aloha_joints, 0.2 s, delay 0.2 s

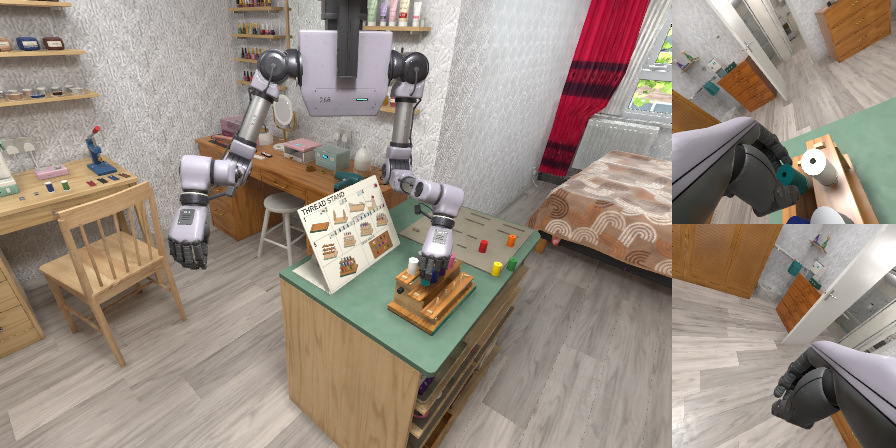R joints 11 25 104 18 -78 14, 530 -409 1007, 0 0 -100, 99 -14 0, 3, tips 15 37 125, 21 56 125, 5 55 125, -12 57 122, -30 57 109. L joints 3 -4 102 14 -74 -32, 482 195 894, 0 1 -100, -86 51 1, 23, tips 15 -27 125, 22 -65 125, 5 -65 126, -11 -40 64, -27 -38 58. Torso joints 733. Base. Camera 1251 -177 1510, -86 11 -49, 12 99 2
[0.059, -0.078, 1.785, 0.243, -1.289, -0.555, 0.24, 0.015, -0.027, 0.125, 0.022, -0.065, 0.125, 0.005, -0.065, 0.126, -0.011, -0.040, 0.064, -0.027, -0.038, 0.058, 0.188, 0.437, 1.820, 0.319, -1.359, 0.237, 0.04, 0.015, 0.037, 0.125, 0.021, 0.056, 0.125, 0.005, 0.055, 0.125, -0.012, 0.057, 0.122, -0.030, 0.057, 0.109, 0.733, 0.000, 0.000, 0.000]

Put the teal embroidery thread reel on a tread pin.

[0.053, -0.073, 1.731, 0.252, -1.231, -0.570, 0.08, 0.015, -0.031, 0.124, 0.022, -0.065, 0.124, 0.005, -0.063, 0.125, -0.011, -0.040, 0.064, -0.027, -0.038, 0.057, 0.188, 0.437, 1.820, 0.319, -1.358, 0.237, 0.04, 0.014, 0.038, 0.124, 0.021, 0.056, 0.125, 0.005, 0.056, 0.125, -0.012, 0.057, 0.122, -0.030, 0.057, 0.109, 0.733, 0.000, 0.000, 0.000]
